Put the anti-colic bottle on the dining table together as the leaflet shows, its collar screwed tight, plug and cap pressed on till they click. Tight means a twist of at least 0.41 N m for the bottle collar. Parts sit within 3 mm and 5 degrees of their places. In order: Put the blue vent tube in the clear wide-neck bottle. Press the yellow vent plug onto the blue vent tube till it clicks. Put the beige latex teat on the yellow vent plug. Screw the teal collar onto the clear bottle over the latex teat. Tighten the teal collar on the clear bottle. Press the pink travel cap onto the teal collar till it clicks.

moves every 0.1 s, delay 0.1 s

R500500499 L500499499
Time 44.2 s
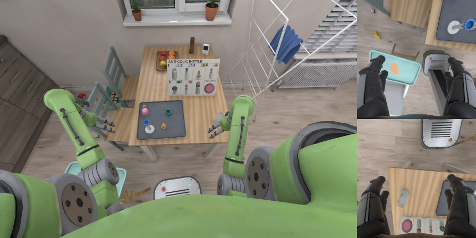C561 R564668320500600500401500486126t518426647i518574647m482574647r482426647e549628249 L397657319500600500599500514126t518574647i518426647m482426647r482574647e437618258

hold
Re500506502 Le500499501
hold
R501499499
L501499499
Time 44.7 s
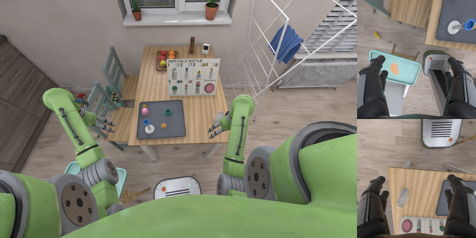C561 R564667320500600500401500486126t518426647i518574647m482574647r482426647e549629249 L397656319500600500599500514126t518574647i518426647m482426647r482574647e437617258

hold
hold
hold
B505498493
B516492478
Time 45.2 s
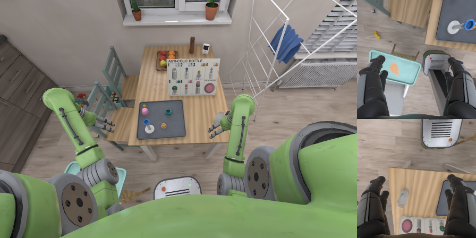C561 R564667320500600500401500486126t518426647i518574647m482574647r482426647e549629249 L397656319500600500599500514126t518574647i518426647m482426647r482574647e437617259

B529485460
B540480446
B546476437
B548475435
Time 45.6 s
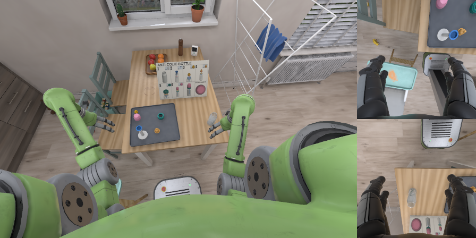C561 R565666322500600500401500486126t518426647i518574647m482574647r482426647e552629254 L397655321500600501599500514126t518574647i518426647m482426647r482574647e440617265

B545476439
B537481449
B525487464
B511494482
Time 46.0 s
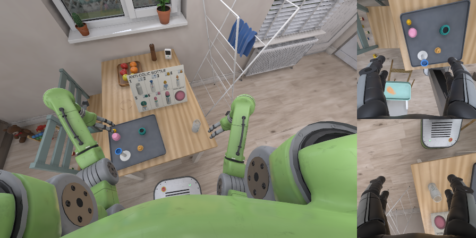C561 R564667318500600499401500486126t518426647i518574647m482574647r482426647e548628245 L396656317500600499599500514126t518574647i518426647m482426647r482574647e437617255

hold
hold
hold
hold
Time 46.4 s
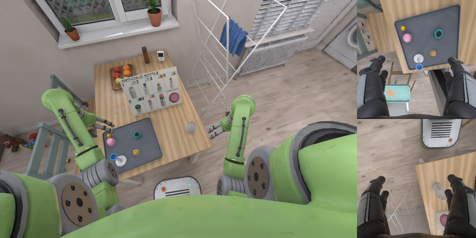C561 R564666320500600500401500486126t518426647i518574647m482574647r482426647e549629250 L397655319500600500599500514126t518574647i518426647m482426647r482574647e437617259

hold
hold
hold
hold
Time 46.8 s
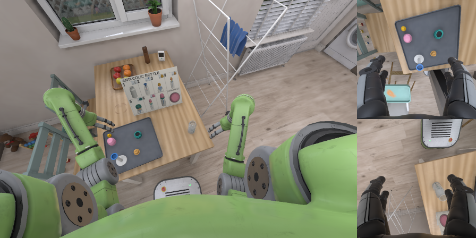C561 R564667320500600500401500486126t518426647i518574647m482574647r482426647e549629248 L397656319500600500599500514126t518574647i518426647m482426647r482574647e437617257

hold
hold
R500501500 L500501500
R500508501e500507501 L501507501e500507501
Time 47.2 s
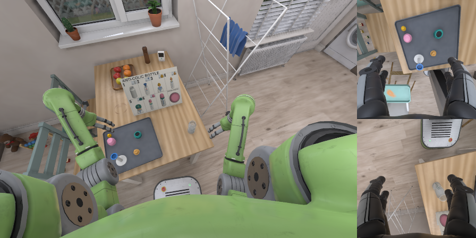C561 R564667321500600500401500486126t518426647i518574647m482574647r482426647e549629250 L397656320500600500599500514126t518574647i518426647m482426647r482574647e437617259

R501516500e500516500 L501515500e500516500
R501522499e500522500 L501522499e500522500
R501524499e500524500 L500525499e500524500
R500523498e500523500 L500523498e500523500
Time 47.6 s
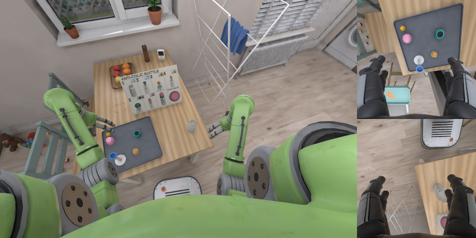C561 R564668320500600500401500486126t518426647i518574647m482574647r482426647e549630249 L397656319500600500599500514126t518574647i518426647m482426647r482574647e437618258

R500518498e500521501 L500518498e500520501
R500509499 L500509499e500512501
hold
hold
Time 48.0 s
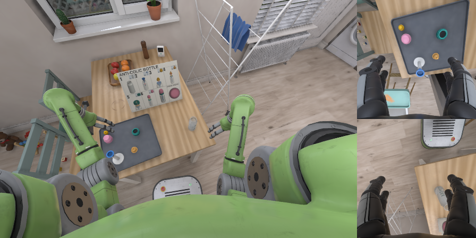C561 R564667320500600500401500486126t518426647i518574647m482574647r482426647e549629249 L397656319500600500599500514126t518574647i518426647m482426647r482574647e437617258

hold
hold
R497505499497497496500t500504500i500496500m500496500r500504500 L504503490t500496500i500504500m500504500r500496500
R492511498494493492500t500509500i500491500m500491500r500509500e501497502 L507507480t500490500i500510500m500510500r500490500e511502481
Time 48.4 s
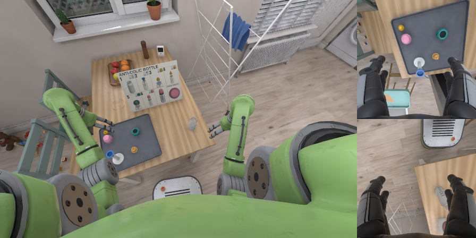C561 R564667320501600499401501486126t518426647i518574647m482574647r482426647e549629249 L397656319500600500599500514126t518574647i518426647m482426647r482574647e438617257

R487517497491488487500t500512500i500489500m500489500r500512500e501497503 L510511471t500488500i500512500m500512500r500488500
R484521496490484483500t500510500i500489500m500489500r500511500e500499505 L512513466t500490500i500511500m500511500r500489500
R483522494489482481500t500507500i500489500m500489500r500511500 L513517464t500493500i500511500m500511500r500489500
R482519494490481480500t500505500i500489500m500489500r500511500 L512518465t500495500i500511500m500511500r500489500e520506470
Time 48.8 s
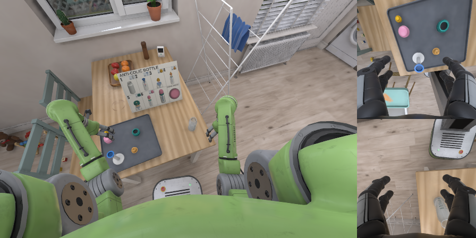C561 R559676319523597488407517466105t518439647i518561647m482561647r482440647e549630251 L401662307500600500599500514105t518561647i518440647m482440647r482560647e445622245

R483516493492479480500t500505500i500491500m500491500r500504500 L510524470t500495500i500511500m500511500r500489500e518509474
R485513493493478480500t500506500i500496500m500496500r500504500 L508529476t500494500i500511500m500511500r500489500
R486511493494477480500t500505500i500501500m500501500r500499500 L505528485t500493500i500511500m500511500r500489500
R485509495495477481500t500505501i500487500m500487500r500514500 L502522493t500492500i500511500m500511500r500489500
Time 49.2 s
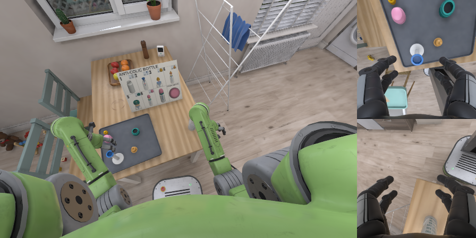C561 R553680317554583489431536438089t518446647i518551647m482551647r482447647e548632252 L405671296500600500599500514085t518554647i518453647m482453647r482547647e452625236

R486509496496476481500t500498500i500499500m500499500r500501500e500504499 L500513497t500491500i500512500m500512500r500488500e501512498
R486508498496476482500t500501500r500501500e498490500 L500505499t500491500i500512500m500512500r500488500e500509500
R486507499497475482500t500502499 Lt500491500i500506500m500506500r500494500
R486507500497475483500 Lt500491500i500505500m500505500r500495500
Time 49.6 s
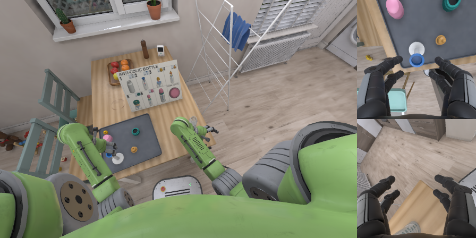C561 R548684316576565507469546417085t518448647i518549647m482549647r482451647e548632252 L405677295500600500599500514061t518543647i518466647m482466647r482534647e452629236

R486509502497475483500 Lt500488500i500504500m500504500r500496500
R486508504498475483500 Lt500497500i500508499m500508499r500492499
R486508506498475483500 Lt500487497i500523494m500523494r500477494
R486508507498475484500 Lt500496500i500501500m500501500r500499500
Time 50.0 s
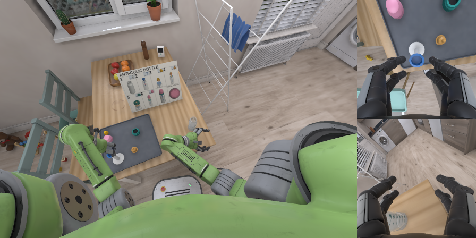C561 R542687319583544535513545412084t518450647i518550647m482550647r482450647e547636252 L405677295500600500599500514045t518533647i518473646m482473646r482527646e452629236

R485509509498475484500 L501499499t500497500i500495501m500495501r500505501
R484511510498474483500
R484512511498474483500
R485513513498474484500
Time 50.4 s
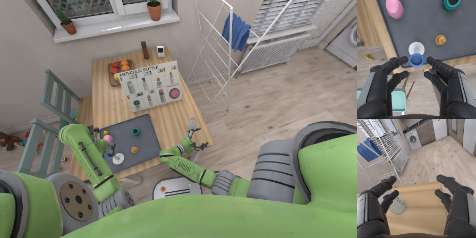C561 R535691324574526563554533423084t518450647i518550647m482550647r482450647e548639251 L405677295500600500599500514040t518528647i518473647m482473647r482527647e452629236

R485515514498474484500
R485516514499474483500 Li500499500m500499500r500501500
R485515514499475484500
R486515513499476486500
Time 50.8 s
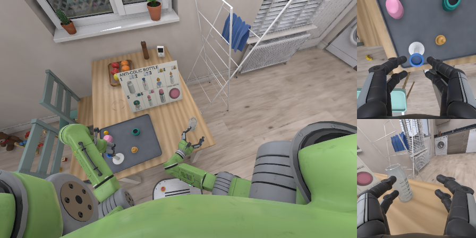C561 R527696331551511585584514448084t518450647i518550647m482550647r482450647e548641251 L405677295500600500599500514041t518529647i518471647m482471647r482529647e452629236

R489512509499481489500
R493508506499487492500
R497504503500493496500
hold
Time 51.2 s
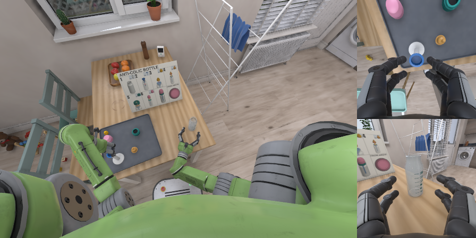C561 R522701335531506595595500469084t518450647i518550647m482550647r482450647e549641250 L405677295500600500599500514042t518529647i518471647m482471647r482529647e452629236

hold
hold
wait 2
R502499500
L501499499
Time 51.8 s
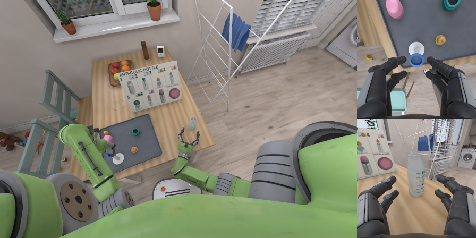C561 R522701335530506595595500470084t518450647i518550647m482550647r482450647e550641250 L405677295500600500599500514042t518529647i518471647m482471647r482529647e452629236

hold
hold
hold
R503501507t500504500i500496499m500496499r500504499 L500507501
R505503516 L500515501
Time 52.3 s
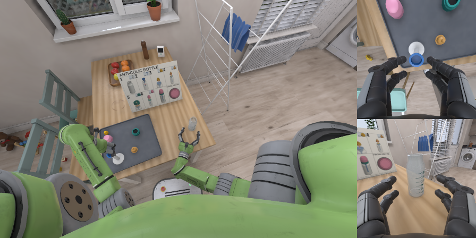C561 R522701335530506595595500470084t518451647i518550647m482550647r482450647e550641250 L405677295500600500599500514042t518529647i518471647m482471647r482529647e452630236

R506503521t500504500i500496500m500496500r500504500 L500519501
R505503521i500496500m500496500r500503500 L500519500
R505502519t500506500i500491500m500491500r500509500 L500515500
R505501516t500501500i500496500m500496500r500503500 L501511499t500497500i500503500m500503500r500497500
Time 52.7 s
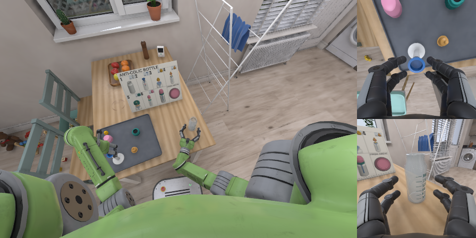C561 R524702344530506595595500470074t518455647i518545646m482545646r482455647e546642253 L405685295500600500599500514042t518529647i518471647m482471647r482529647e452632235

R505500514t500503500i500497500m500497500r500503500 L501506499t500492500i500508500m500508500r500492500
R505500511t500504500i500494500m500494500r500505500 Lt500498500i500503500m500503500r500497500
R503499506t500502500i500498500m500498500r500502500 Lt500495499i500508498m500508498r500492498
R501499502t500505500i500495500m500495500r500505500 Lt500497500i500503500m500503500r500497500
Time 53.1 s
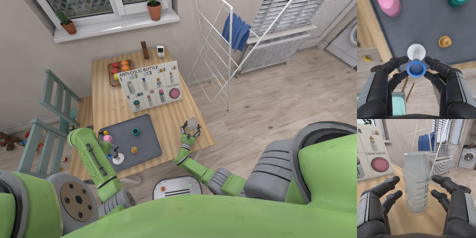C561 R526703350530506595595500470063t518460647i518539646m482539646r482461647e545642254 L405687295500600500599500514032t518524647i518476647m482476647r482524647e452633235

Rt500505500i500495500m500495500r500505500 L500500499t500496500i500504500m500504500r500496500
Lt500499501i500500501m500500501r500500501
Rt500505500i500495500m500495500r500505500 Lt500497499i500506499m500506499r500494499
Rt500505500i500495500m500495500r500501500 Lt500498500i500502500m500502500r500498500
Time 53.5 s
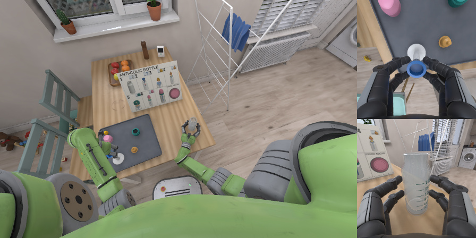C561 R526702350530506595595500470054t518465647i518534647m482534647r482465647e545642254 L405688295500600500599500514025t518520647i518479646m482479646r482521646e452633235

Rt500501500i500499500m500499500 Lt500497499i500504499m500504499r500496499
Rt500504499i500493499m500494499r500507499 Lt500500501i500499501m500499501r500501501e500506500
Rt500508498i500488497m500488497r500514497 Le500509501
Rt500511497i500484496m500484496r500517496e500499500 Le499510501
